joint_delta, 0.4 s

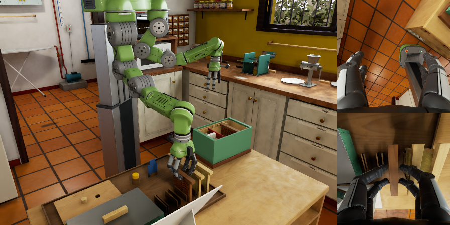R joints 32 2 60 30 36 -111 -57, 483 -453 118, 0 0 -100, 49 87 0, 26, tips 18 -21 147, 18 21 146, -18 21 146, -18 -21 146. L joints 27 -39 96 55 59 -147 123, 395 354 256, 0 0 -100, 0 -100 0, 126, tips 18 74 147, 18 -74 147, -18 -74 147, -18 74 147. Torso joints 832. Base. Camera 787 -1255 725, -38 85 -38, 92 40 -1

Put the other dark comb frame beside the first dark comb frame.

R500499501501500500500489t500506500i500496500m500495500r500505500 B500500500
